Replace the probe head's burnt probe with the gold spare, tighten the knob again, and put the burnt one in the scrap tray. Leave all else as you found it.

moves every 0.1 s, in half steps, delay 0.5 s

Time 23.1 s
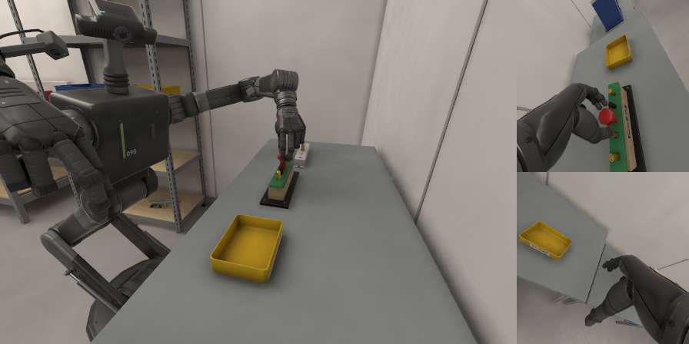C524 R445536309500600500594500465096t515488623i523606624m506606625r490540566l479539560e348512311 L519560416500600500497500600041t515481624i524425625m506425625r490460566l479461560e492525511

L499498501t506452474i497524491m499523489l501500497
L497498500500486500500t506454476i497523492r500500497
L497496500500444500500t506453474i497525491m499524489r500500497l501499497
L497496500501408499500r500500497
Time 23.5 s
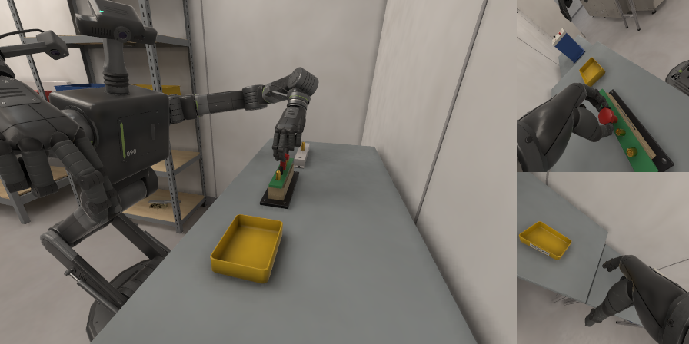C524 R445536309500600500594500465096t515488623i523606624m506606625r490540566l479539560e348512311 L519561416500600500541500591032t515477625i524430625m506431626r490460566l479461560e495530502

L497496500499394499500t505455476i497524492m499523490r500500497l500500498e476454562
L499498499499396499500t505457479i497522493m500522491r500500497l500500498
L500498500499400499500t504459481i498521494m500520492l500500498
L500498500500402500500t504461482i498520494m500519492r500499498l500499498e489446500
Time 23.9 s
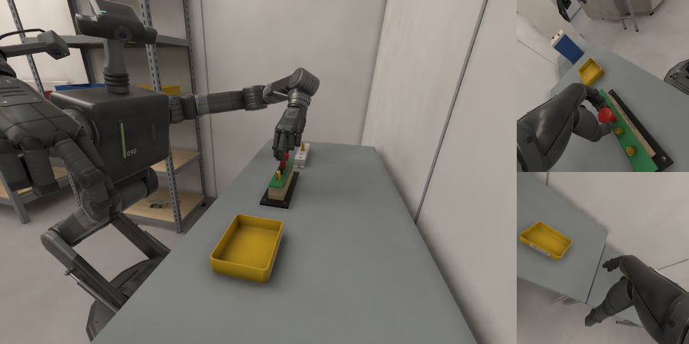C524 R445536309500600500594500465096t515488623i523606624m506606625r490540566l479539560e348512311 L519561416499600500540500592027t516473624i523431624m507431624r490460563l479461557e495530502

L500498500500400500500t503463484i498518494m500518493
L500498500500396500500t503466486i498517495m499517494r499499498l500499499
L500498500500392500500t503468488i498515496m499515495r499499499l500499499
L501498501501388499500t504469488i498514496e501450417
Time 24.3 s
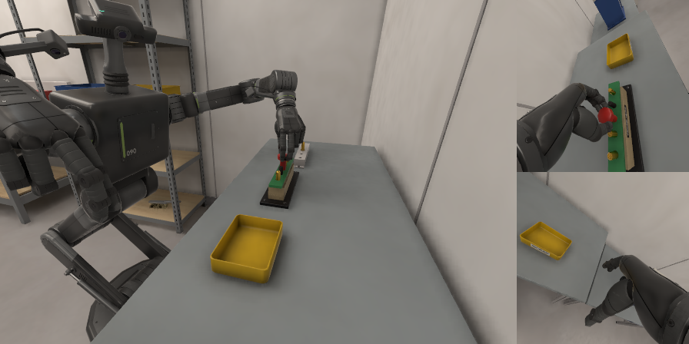C524 R445536309500600500594500465096t515488623i523606624m506606625r490540566l479539560e347511311 L519561416500600500476499597027t516473624i523431625m506431624r490460559l479460554e491523513

L501498501501384499500t504470489r500498499
L501498501501380499500m500514495e494456390
L500498503503382500500e490466385
L500498503503382500500e484472388
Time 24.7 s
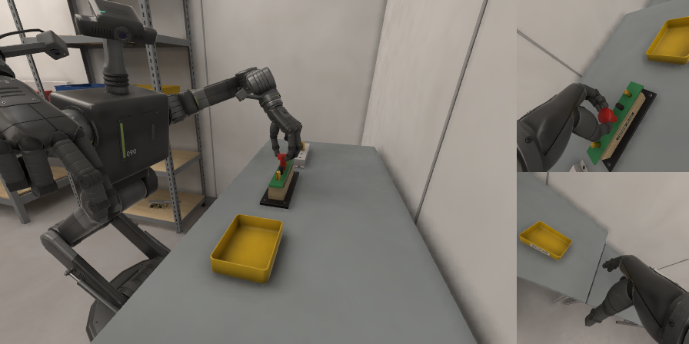C524 R445536309500600500594500465096t515488623i523606624m506606625r490540566l479539560e348511311 L519561416499600500421499561027t515474624i524432625m506431625r490459557l479459552e489513510

L500498503501382501500e481484391
L498498504501382501500t505469488m499515494e481496396
L498498504501382501500e480504403
L498498504501382501500t505468487i498515495e481512408
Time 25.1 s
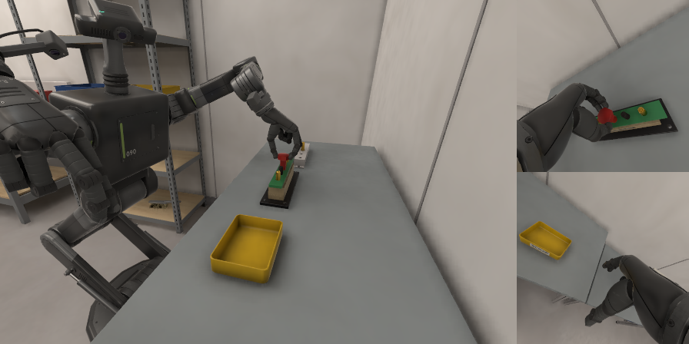C524 R445536309500600500594500465096t515488623i523606624m506606625r490540566l479539560e348511311 L519561416500600499401500489028t514474624i524432625m506431625r490457556l478459551e489505493

L498498504501390501500t505466486i497516495m500516494e477510417
L498498504501404501500e472506424
L496498504501416501500e466500427
L497498503500434500500t502479494i499509498m500509497e466498441
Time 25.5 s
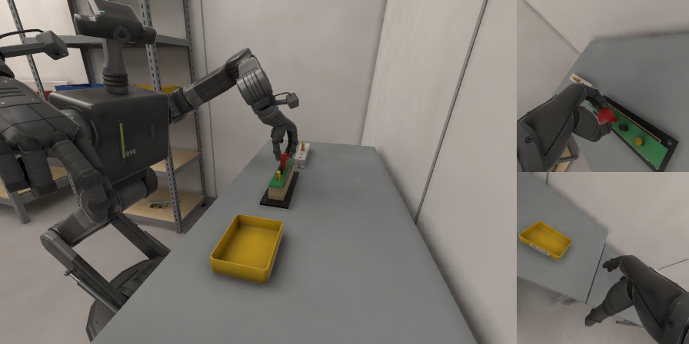C524 R445537309500600500594500465096t515488623i523606624m506606625r490540566l479539560e348511311 L519561416500600499439499421028t514474624i524432625m506431625r490457556l478459551e486501472

Lt500498500i501501500m500501500
Lt500501500i501499500m500499500
L497498503t500501500i500499500m500499500
Lt500501500i500498500m500498500
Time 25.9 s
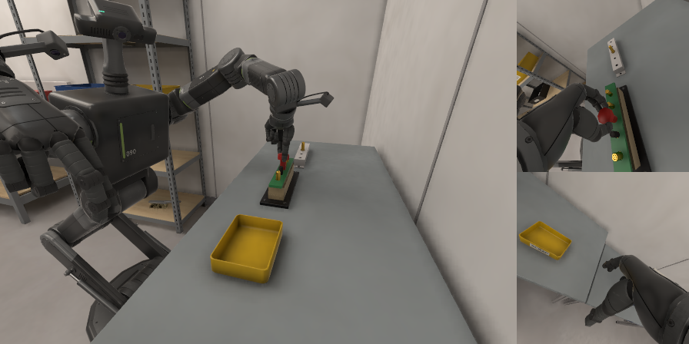C524 R445537309500600500594500465096t515488623i523606624m506606625r490540566l479539560e348511311 L519561416500600500508500400028t515474624i523432625m506432625r490457556l478459551e482502457

Lt500501500i500497500m500497500
Lt500506499i500494500m500494500r500502502l500501502
Lm500496500r500501504l500502505
L498498504500506500500t500503500i499498500m500498500r500503505l500501504
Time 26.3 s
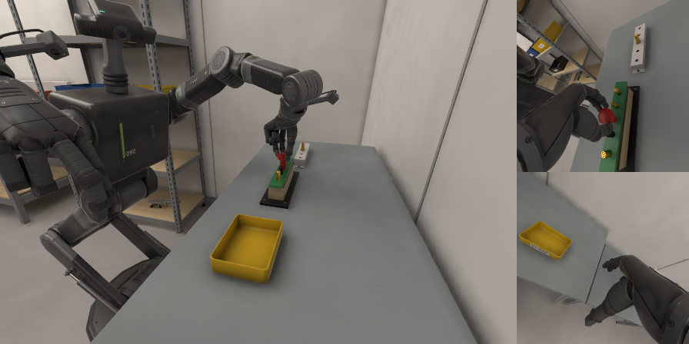C524 R445536309500600500594500465096t515488623i523606624m506606625r490540566l479539560e348511311 L519560416500600500537500407031t515477625i524431625m506431625r490457556l478459551e477502450

L498498504500540500500r500501506e508490523
L498498504499580501500l501500502e516480551
L500496503497606500500t500499500r500499503
L500496503499614499500r500500502l500500502
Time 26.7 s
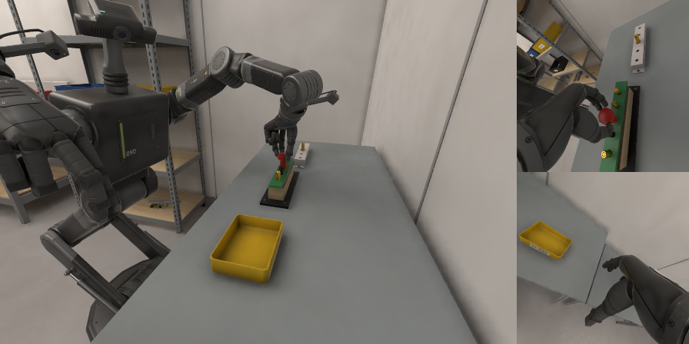C524 R445536309500600500594500465096t515488623i523606624m506606625r490540566l479539560e348511311 L519560416500600500536500407040t515481624i524426625m506426625r490458557l478459552e477502449

L499496501499614499500r500500502l500500502
L497498500500614500500e512478585
L499498501500614500500e530506604
L500500503500612500500l500500501
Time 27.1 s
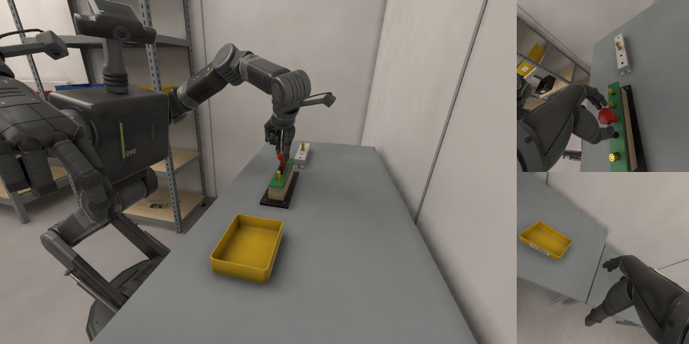C524 R445537309500600500594500465096t515488623i523606624m506606625r490540566l479539560e347511311 L519561416499600500502500400042t515482624i523425625m506425625r490460564l479460556e479500454

L500498503499612499500
L497498503499614499500
L497496503499614499500e509526608
L498498504499614501500
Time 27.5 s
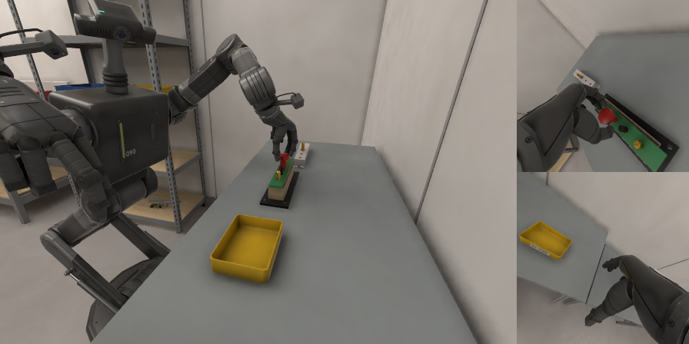C524 R445536309500600500594500465096t515488623i523606624m506606625r490540566l479539560e348511311 L519560416499600500430500429042t515482624i523425625m506425625r490460566l478460558e480492469

L500500503499610501500
L501500504499606501500e508554575
L501500504499600501500
L500498503499594501500
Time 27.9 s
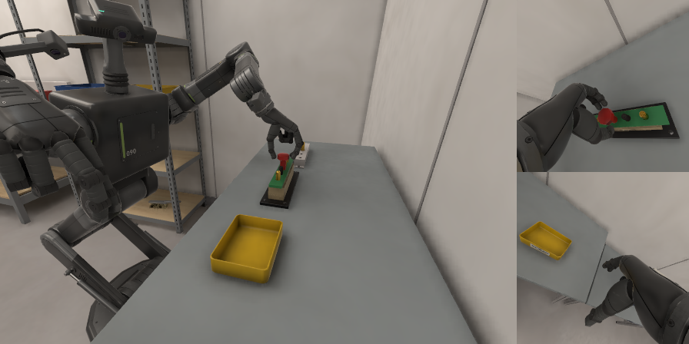C524 R445536309500600500594500465096t515488623i523606624m506606625r490540566l479539560e348511311 L519560416500600500400500499042t515482624i523425625m506425625r490460566l478460559e484495491

L500498500499594501500e526582519
L501498501497594500500e533604499
L501500504499598501500e536612474
L500500506500604500500
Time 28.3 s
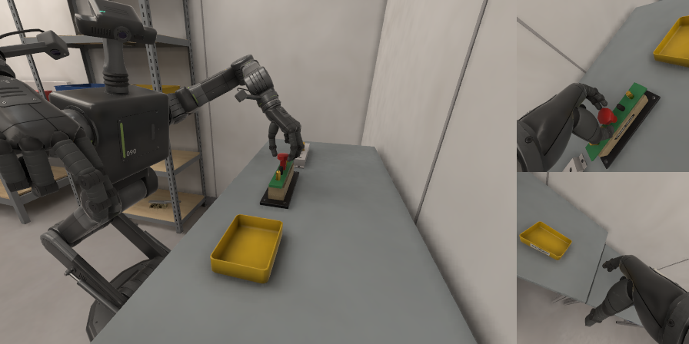C524 R445537309500600500594500465096t515488623i523606624m506606625r490540566l479539560e348511311 L519560416500600501426499567042t515482624i523425625m506425625r490460566l478460559e486504509

L497502503500608500500t500498500i500501500m500502500
L497496500497576500500t500493500i500507500m500507500
L497496500499538501500t500495500i500505500m500505500
L498498504500512500500t501488498i500505499m500505499r500500499
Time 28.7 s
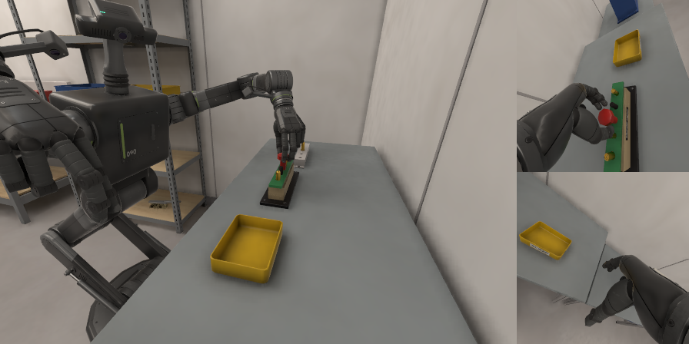C524 R445536309500600500594500465096t515488623i523606624m506606625r490540566l479539560e348512311 L519560416500600500481500598042t515482624i523425625m506425625r490460566l478460559e490519513

Lt502472491i499511497m500511496r500500497l501500498
L499498501500502500500t505456480i498520493m499519491
L500498500500498500500t506454476i497523492m499522489r500500497l501500497
L499496499501462499500t506453475i497525491m499525489r500500497
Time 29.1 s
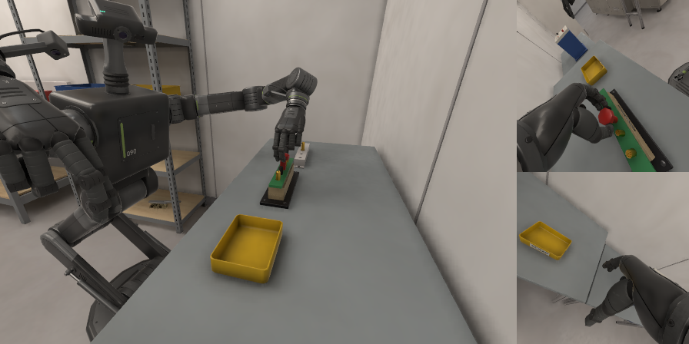C524 R445537309500600500594500465096t515488623i523606624m506606625r490540566l479539560e347511311 L519561416499600500539501592034t515478624i523429625m506429625r490460566l478460559e495531503

L497496500501420499500t506453475l500500498
L497496500499396499500r500500497l500500498e480472566
L499498501499394499500t505455477i497522492m499522490l500499498
L499498501499398499500t505459481i497520494m499520492r500499497l500499498
